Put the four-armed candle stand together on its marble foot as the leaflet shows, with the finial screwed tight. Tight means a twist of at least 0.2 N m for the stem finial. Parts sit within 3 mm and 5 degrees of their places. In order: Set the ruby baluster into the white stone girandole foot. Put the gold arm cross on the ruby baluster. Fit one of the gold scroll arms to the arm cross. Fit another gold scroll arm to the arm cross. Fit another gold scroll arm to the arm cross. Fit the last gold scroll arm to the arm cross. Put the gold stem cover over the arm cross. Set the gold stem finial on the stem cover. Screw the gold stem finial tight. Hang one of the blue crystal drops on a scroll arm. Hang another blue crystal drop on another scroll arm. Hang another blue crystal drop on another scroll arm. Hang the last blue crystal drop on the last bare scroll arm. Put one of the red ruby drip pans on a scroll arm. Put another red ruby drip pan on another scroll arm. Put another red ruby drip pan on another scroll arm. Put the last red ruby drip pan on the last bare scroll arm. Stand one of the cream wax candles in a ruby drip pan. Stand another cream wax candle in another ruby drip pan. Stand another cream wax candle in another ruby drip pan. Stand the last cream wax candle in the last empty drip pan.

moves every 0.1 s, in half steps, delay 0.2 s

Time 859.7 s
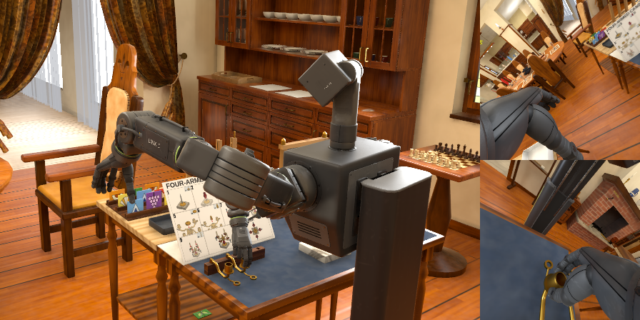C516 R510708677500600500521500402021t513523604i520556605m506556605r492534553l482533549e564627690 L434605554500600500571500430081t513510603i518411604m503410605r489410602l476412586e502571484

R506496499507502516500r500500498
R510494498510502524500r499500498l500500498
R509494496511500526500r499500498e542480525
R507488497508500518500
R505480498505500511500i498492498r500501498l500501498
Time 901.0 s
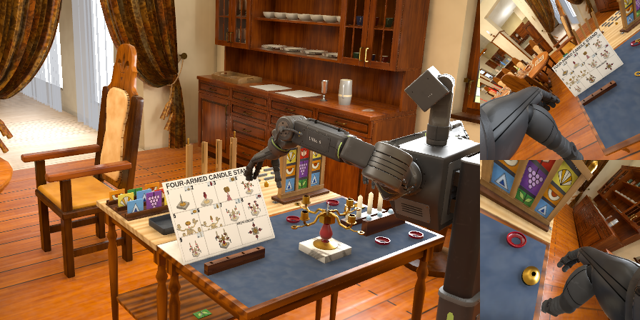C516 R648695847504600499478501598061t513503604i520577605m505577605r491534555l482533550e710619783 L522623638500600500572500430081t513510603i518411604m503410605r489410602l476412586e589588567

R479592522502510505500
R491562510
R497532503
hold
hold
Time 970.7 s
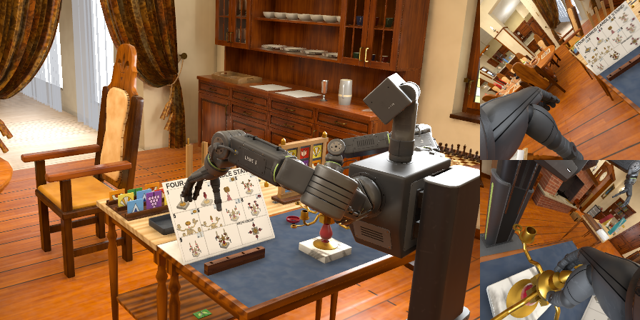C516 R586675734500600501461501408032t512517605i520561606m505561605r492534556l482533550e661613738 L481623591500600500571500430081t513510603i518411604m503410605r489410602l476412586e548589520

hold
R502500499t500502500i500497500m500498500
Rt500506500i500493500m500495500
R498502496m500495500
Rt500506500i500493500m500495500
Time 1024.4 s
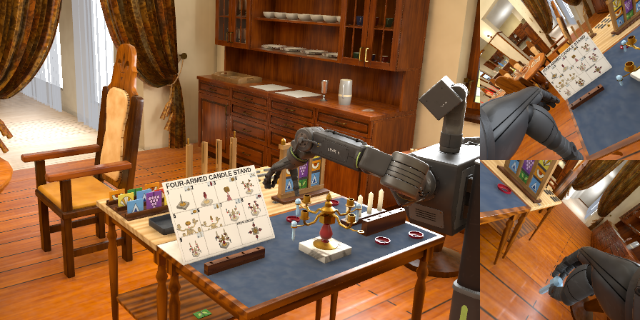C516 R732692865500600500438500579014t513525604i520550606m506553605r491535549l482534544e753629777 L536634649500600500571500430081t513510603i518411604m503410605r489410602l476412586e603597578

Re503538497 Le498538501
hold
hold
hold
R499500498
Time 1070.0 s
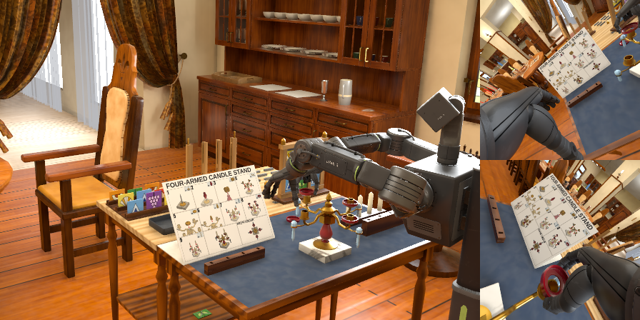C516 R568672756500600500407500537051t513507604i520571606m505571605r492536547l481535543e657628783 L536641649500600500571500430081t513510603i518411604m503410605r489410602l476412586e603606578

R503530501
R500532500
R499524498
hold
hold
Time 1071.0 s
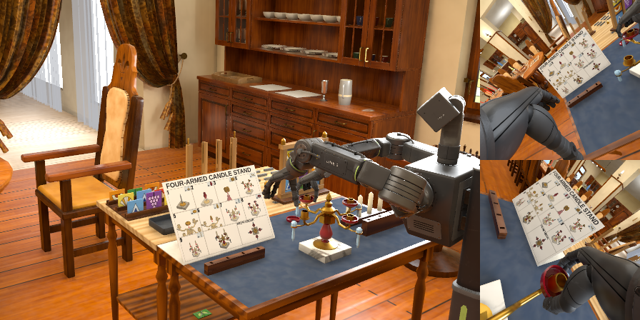C516 R568679756499600500407499536051t513507604i520571606m505571605r492536547l481535543e658632783 L536641649500600500571500430081t513510603i518411604m503410605r489410602l476412586e603606578

R504496500t500499500i500501500
R504490500t500498500i500502500m500502500
R504480500t500498500i500503500m500503500
R503468503t500494500i500506500m500506500r500499501l500500501e502478499
R504460505t500493500i500507500m500507500r500500503l500500502
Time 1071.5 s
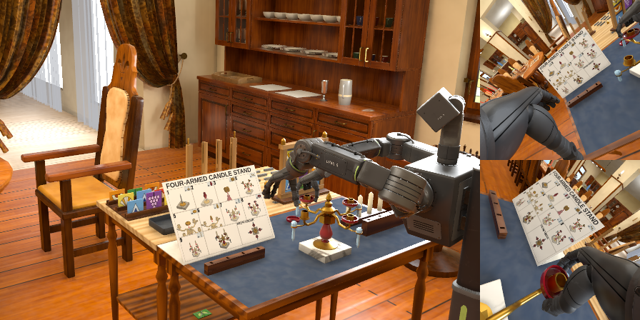C516 R568679756499600500407499536056t513505604i520573606m505573606r492536547l481535543e658632784 L536641649500600500571500430081t513510603i518411604m503410605r489410602l476412586e603606578

R501460517500502500500r500499503l501498504
R500466535500504500500r500499506l501497504
R494482566500508500500l501499504
R490498596500510500500r500499504l500500503
R486518613500512500500l500500502
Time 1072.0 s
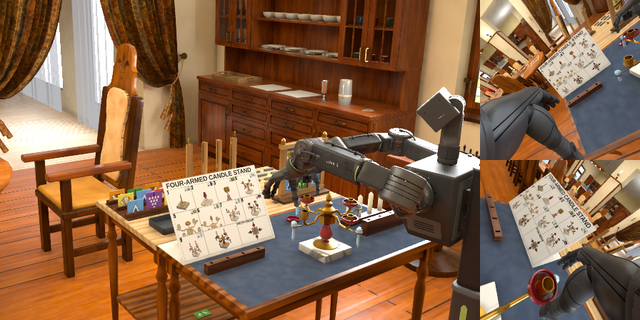C516 R568672760499600500407499537070t513497604i520580606m505581606r492534552l482533547e659628784 L536641649500600500571500430081t513510603i518411604m503410605r489410602l476412586e603606578

R486532618500514500500t500501500
R488546617500514500500r500500501e499530503
R489558614503514501500e493532499
R488574608503514501500e489538496
R489588599503514501500
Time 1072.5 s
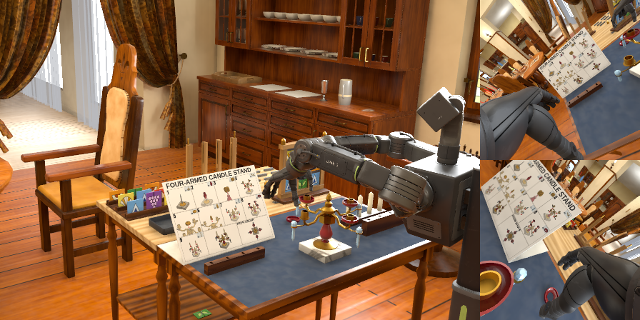C516 R564677782500600499411500545070t513498604i520580606m505581606r492534555l482533550e661632785 L536641649500600500571500430081t513510603i518411604m503410605r489410602l476412586e603606578

R490598587501514502500
R493606573503514501500
R498614560503514501500
R500620546503512501500
R501610532503512501500
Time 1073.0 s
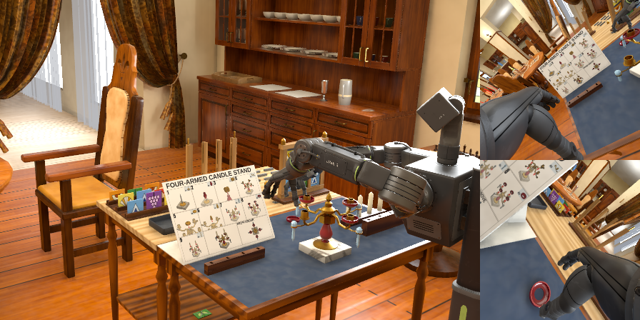C516 R562695801500600499416500554070t513498604i520580606m505581606r492534555l482533550e658641783 L536641649500600500571500430081t513510603i518411604m503410605r489410602l476412586e603606578

R502594519501510502500
R501562508
hold
hold
hold
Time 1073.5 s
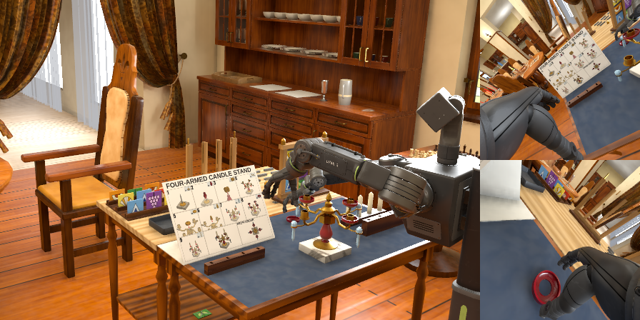C516 R562714806500600500419500559070t513498604i520580606m505581606r492534555l482533550e653653778 L536641649500600500571500430081t513510603i518411604m503410605r489410602l476412586e603606578

hold
hold
R504512498
R504524498
R504532498e485512487
R503530497
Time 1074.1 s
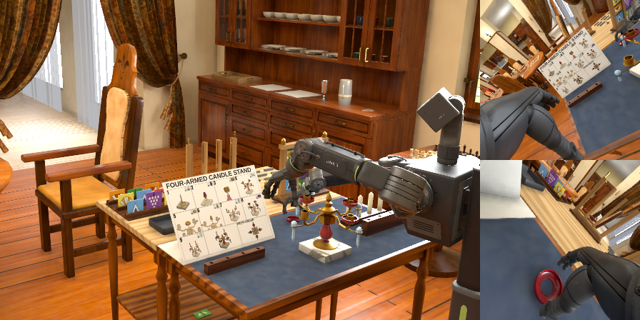C516 R562716806500600500420500559070t513498604i520580606m505581606r492534555l482533550e653654777 L536641649500600500571500430081t513510603i518411604m503410605r489410602l476412586e603606578

R504520498502502499500
hold
hold
R502498499500500500500
hold
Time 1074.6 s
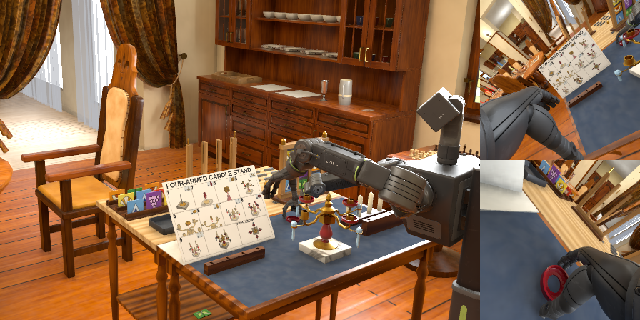C516 R562721806500600500420500560070t513498604i520580606m505581606r492534555l482533550e651656775 L536641649500600500571500430081t513510603i518411604m503410605r489410602l476412586e603606578

hold
hold
Rt500507500i500496500m500495500
Rt500512500i500490500m500489500
Rt500513500i500489500m500488500
Rt500505500i500490500m500490500
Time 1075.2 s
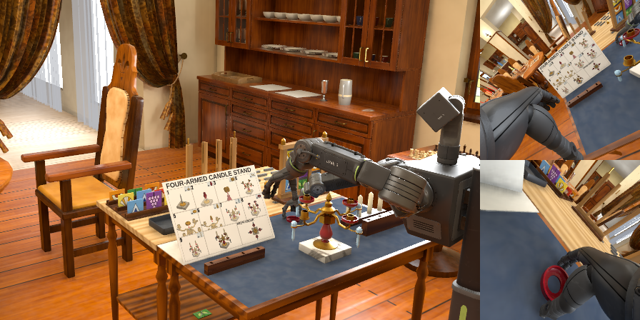C516 R561721806500600500420500560067t513500604i520579606m505580606r492534555l482533550e651656775 L536641649500600500571500430081t513510603i518411604m503410605r489410602l476412586e603606578

Rt500501500i500501500m500500499
R504496500t500508500i499500500m500498499r500500499
Rt501516499i499498500m500496499r500500497l501500498
R504494500t501517499i499494500m500493499
R504482498i500493500m500492499
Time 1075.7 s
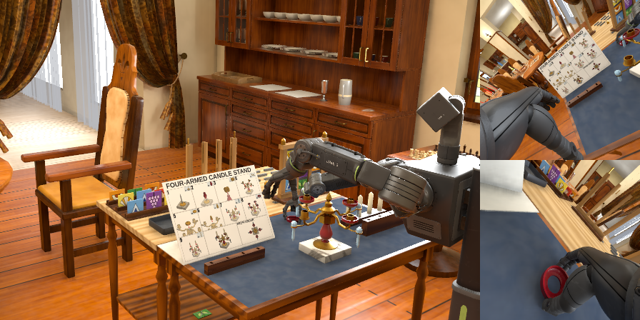C516 R561721806500600500420500560054t513506604i520572606m505572605r492534555l482533550e651656775 L536641649500600500571500430081t513510603i518411604m503410605r489410602l476412586e603606578

R504464498i500492500m500491499r500500498l501500498
R501438497500496500500r500500498
R501416497500492500500r500500498l500500498
R501392487500486500500
R499374474500484500500t500516498r500500498l500500498
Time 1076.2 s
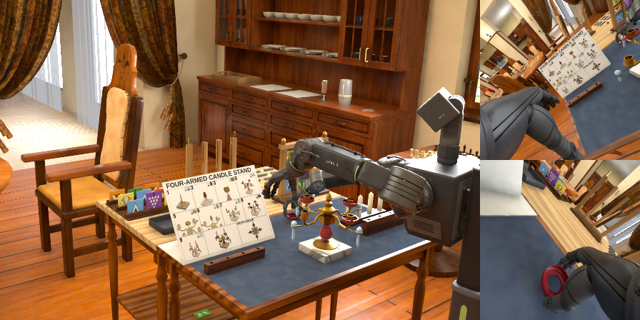C516 R561715806500600500419500559051t513508605i520572606m505572605r492534551l483533546e653652778 L536641649500600500571500430081t513510603i518411604m503410605r489410602l476412586e603606578

R499366457500482500500e517430523
R500366441498482501500e513430519
R505372421497482499500r499501498l500501499e515430513 Le499496503
R509382406497482499500e513438510
R508394389499482498500e503442501
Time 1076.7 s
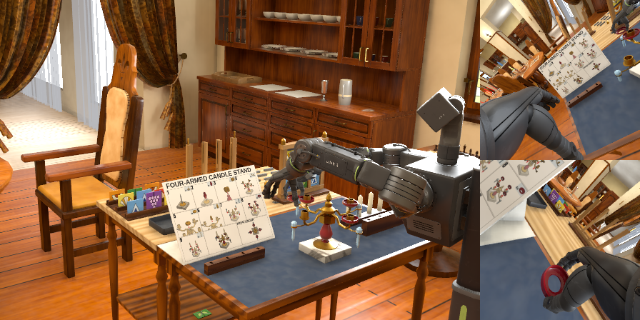C516 R561693800500600501414499551051t513508605i520572606m505572605r492534549l483533544e657641782 L536641649500600500571500430081t513510603i518411604m503410605r489410602l476412586e603606578

R507406377499480498500e498448495 Le496504500
R506420370499480498500e491454489
R506432369500480500500e485462485
R506444364498482501500e478466479
R505454358497482499500e470468472
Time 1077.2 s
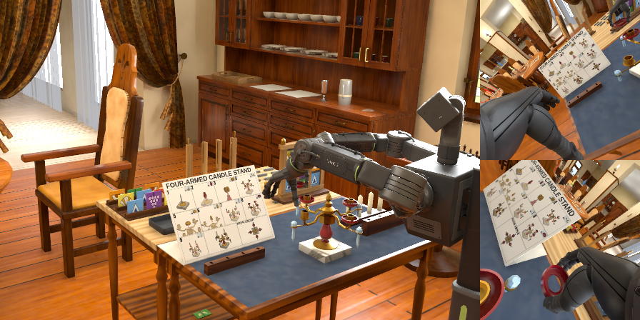C516 R561671778500600501408500539051t513508605i520572606m505572605r491534548l482534544e658629783 L536641649501600500571500430081t513510603i518411604m503410605r489410602l476412586e603606578

R505466353497482499500
R505476352499482498500
R504488350500482500500
R504498350500480500500e456468449
R505512353498480501500e454470446
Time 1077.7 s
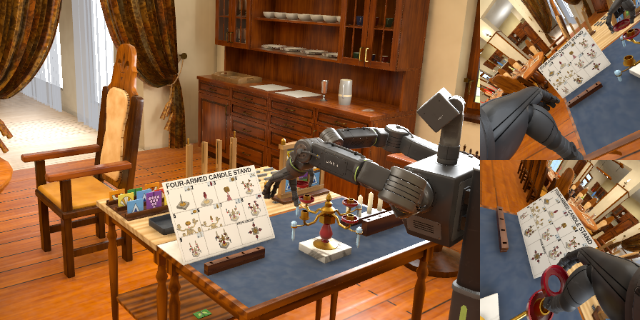C516 R562663750500600500404500528051t513508605i520572606m505572605r491534548l482534544e652623778 L536641649500600500571500430081t513510603i518411604m503410605r489410602l476412586e603606578

R508526363498482501500
R506540390498484501500
R505548421500488500500e467530469
R504536455e479532483
R504520479e487524490
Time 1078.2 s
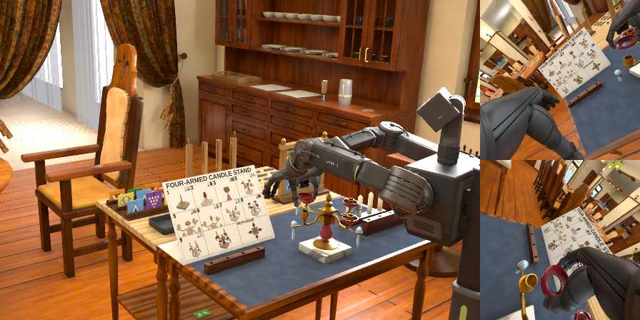C516 R562666721500600500401500515051t513508605i520572606m505572605r491534548l482534544e643619768 L536641649500600500571500430081t513510603i518411604m503410605r489410602l476412586e603606578

R505506491498498501500e497510499
hold
hold
R503498501
R501504502
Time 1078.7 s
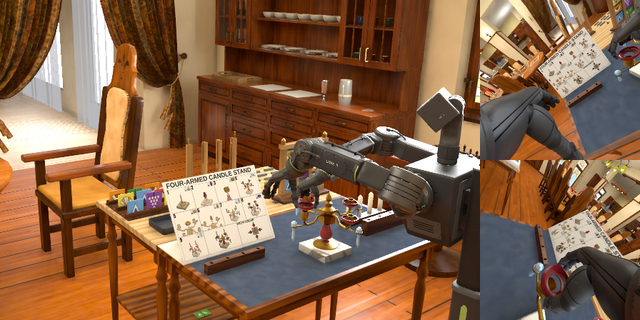C516 R562671715500600500401500512051t513508605i520572606m505572605r491534548l482534544e641623766 L536641649500600500571500430081t513510603i518411604m503410605r489410602l476412586e603606579

R500512504498500501500
R500522504496500502500
R499526503
R501532502
R501536502
